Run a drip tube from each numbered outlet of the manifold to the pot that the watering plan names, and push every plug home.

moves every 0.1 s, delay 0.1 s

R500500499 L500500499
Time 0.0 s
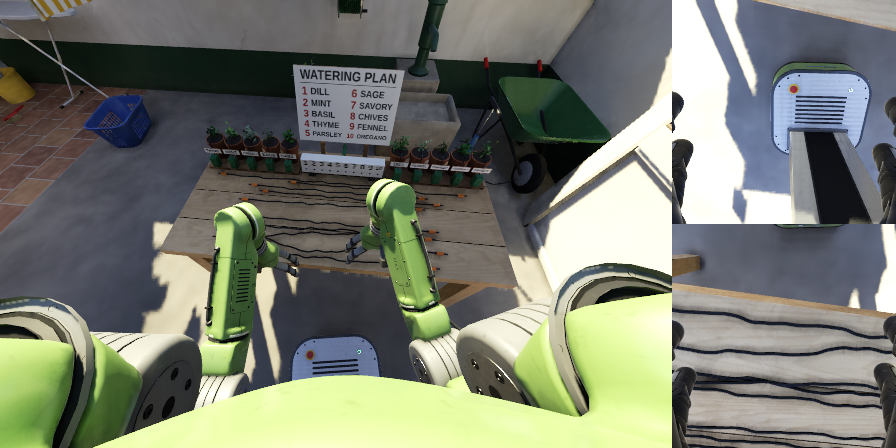C558 R523651320500600501400500494126t518426647i518574647m482574647r482426647e544616252 L447659310500600500600500506126t518574647i518426647m482426647r482574647e446616236

B503501499
B511502496
B522504492
B533506488
B542507484
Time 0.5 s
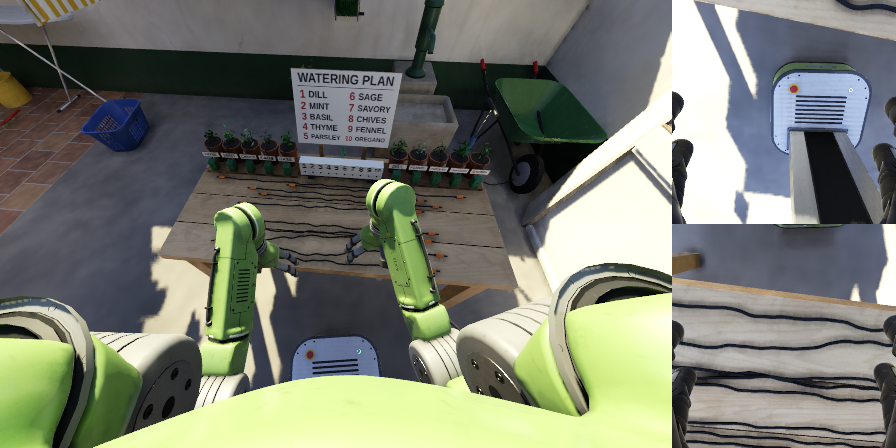C558 R523651321500600501400500494126t518426647i518574647m482574647r482426647e543617254 L447658312500600500600500506126t518574647i518426647m482426647r482574647e445616239

B550508481
B556509479
B559510478
B561510477
B560510477
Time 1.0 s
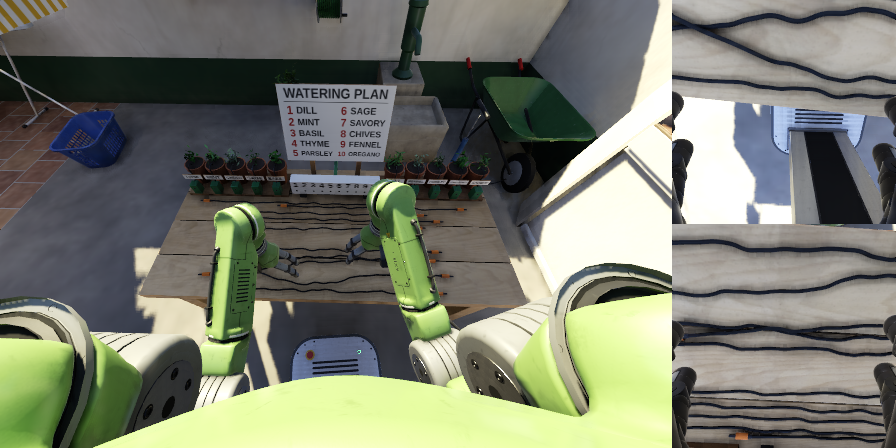C558 R523651320500600501400500494126t518426647i518574647m482574647r482426647e544617252 L447659310500600500600500506126t518574647i518426647m482426647r482574647e446616236

B556509478
B550508481
B543507484
B534506487
B524505491
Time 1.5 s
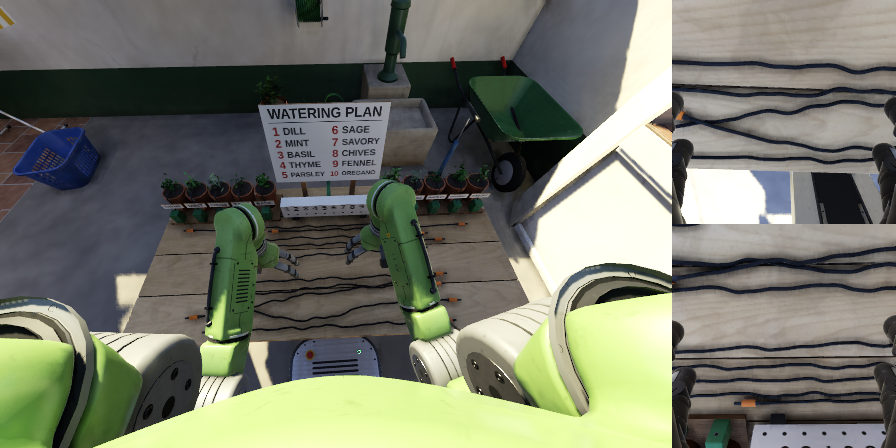C558 R523652319500600500400500494126t518426647i518574647m482574647r482426647e545616248 L447659310500600499600500506126t518574647i518426647m482426647r482574647e446616233

B512503495
hold
hold
hold
hold
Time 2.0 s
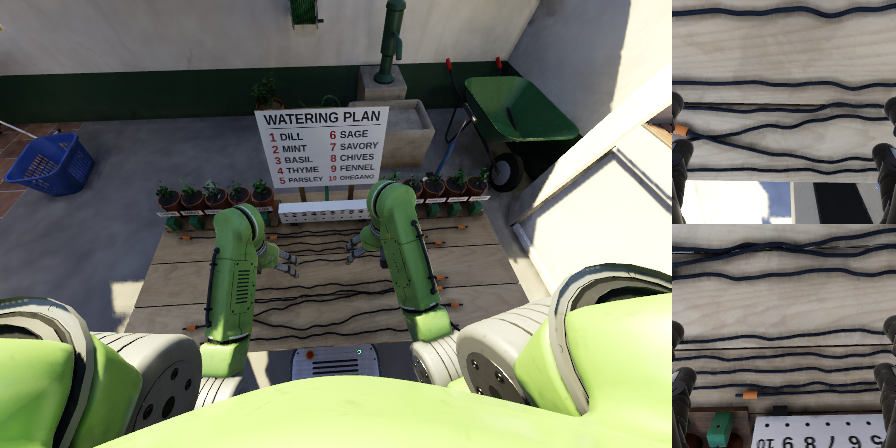C558 R523651320500600501400500494126t518426647i518574647m482574647r482426647e544616252 L447659310500600500600500506126t518574647i518426647m482426647r482574647e446616236

hold
hold
hold
L500499499
hold
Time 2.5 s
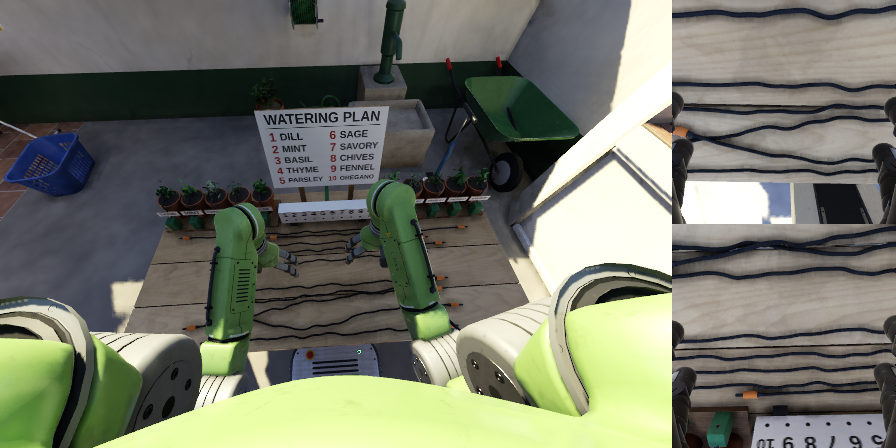C558 R523651320500600500400500494126t518426647i518574647m482574647r482426647e544616251 L447659310500600500600500506126t518574647i518426647m482426647r482574647e446616236

hold
hold
hold
hold
hold
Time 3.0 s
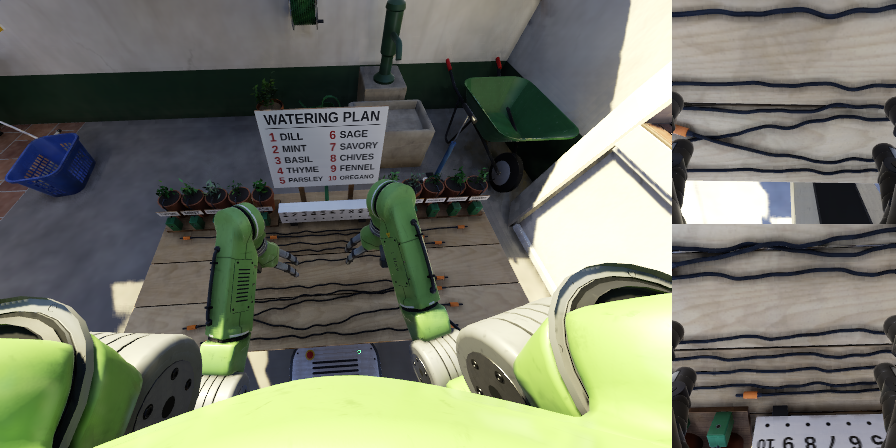C558 R523651320500600500400500494126t518426647i518574647m482574647r482426647e544617252 L447659310500600500600500506126t518574647i518426647m482426647r482574647e446616236

hold
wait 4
R507501503500504500500t500503500i500497500m500497500r500503500
R515502506501508499500t500509500i500491500m500491500r500509500
R524504510501512499500t500512500i500488500m500488500r500512500
R530505513502514499500t500510500i500489500m500489500r500511500e500503504
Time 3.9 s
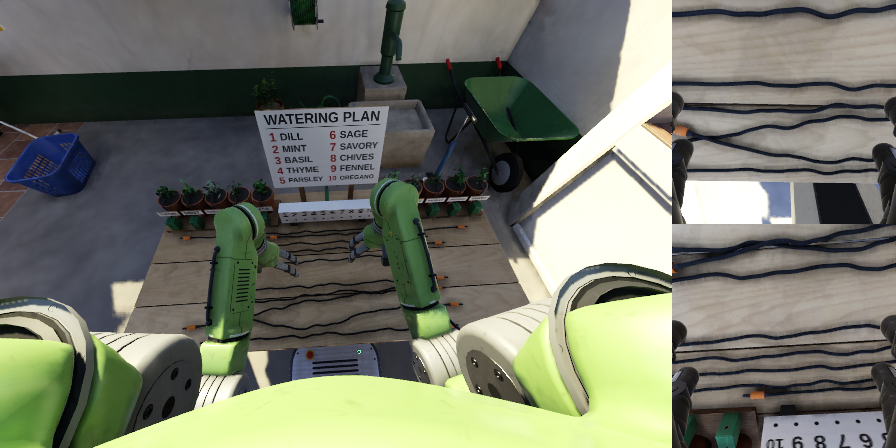C558 R527652322501600501400501501119t518432647i518567647m482567647r482433647e544618253 L447659311500600500600500506126t518574647i518426647m482426647r482574647e446616236

R534506514502516498500t500507500i500489500m500489500r500511500
R535506515502517498500t500506500i500489500m500489500r500511500e501501507
R535507516502517498500t500505500i500489500m500489500r500511500
R535507517502517498500t500506500i500489500m500489500r500511500e502502511
R535508516502518498500t500507500i500489500m500489500r500511500
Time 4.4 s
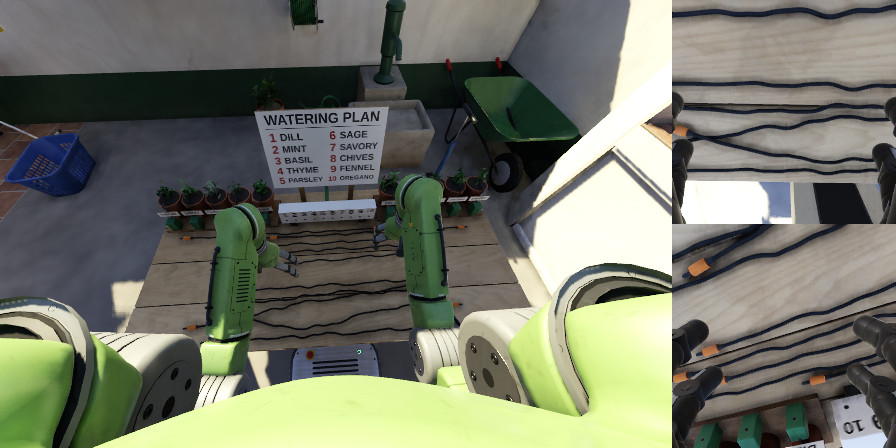C558 R544656330503600503405502530090t518444647i518551647m482551647r482450647e544619257 L447659311500600500600500506126t518574647i518426647m482426647r482574647e446616236

R535507516502518498500t500508500i500489500m500489500r500511500
R535507516502517498500t500509500i500489500m500489500r500511500
R535506516502517498500t500509500i500488500m500488500r500512500
R535506516503517497500t500509500i500488500m500488500r500512500
R534506516503517497500t500509500i500487500m500487500r500513500
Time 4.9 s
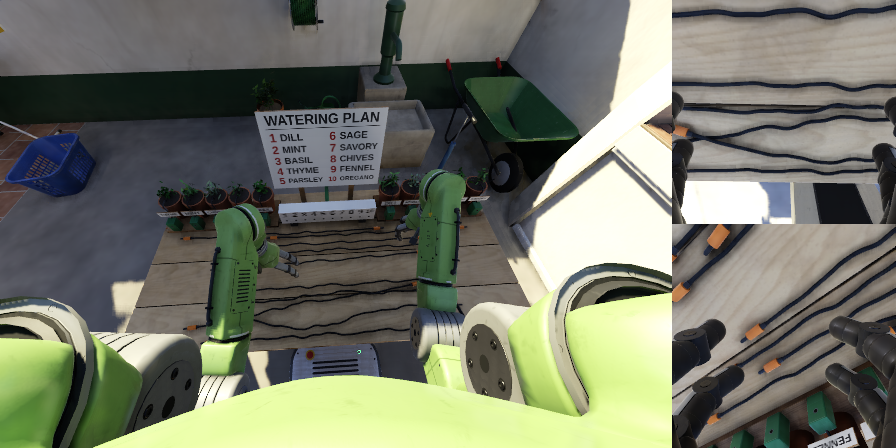C558 R562660339507600504419503558061t518457647i518534647m482534647r482466647e547623266 L447660310500600500600500506126t518574647i518426647m482426647r482574647e446617236

R534506515502517498500t500511500i500494500m500494500r500506500
R533506515502517498500t500512499i500494499m500494499r500506499
R534507516502517498500t500513500
R534508516502517498500t500508498i500485496m500485496r500515496
R534507516502518498500t500501500i500499500m500499500r500501500
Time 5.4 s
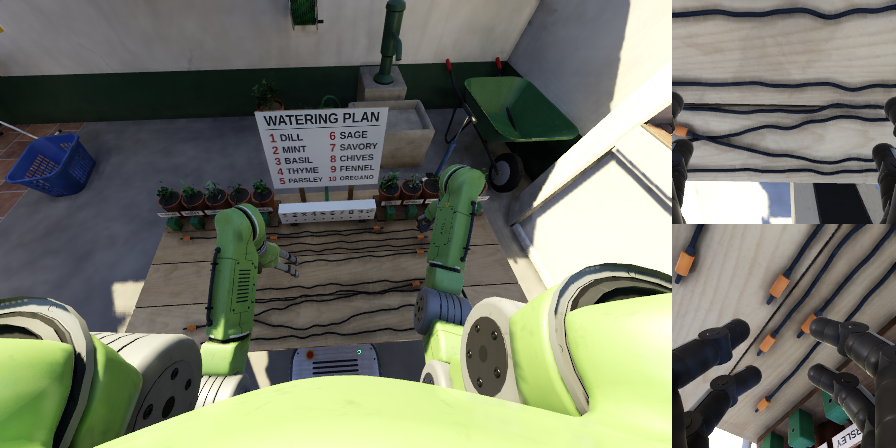C558 R578664347510599504438504578035t518472647i518524646m482524646r482476646e551625274 L447660310500600500600500506126t518574647i518426647m482426647r482574647e446617236

R534507515503518498500t500504499i500496499m500496499r500504499
R534506515503517498500t500501501i500506502m500506502r500494502
R534506514502517498500
R534506515502517497500
R534507516503517497500
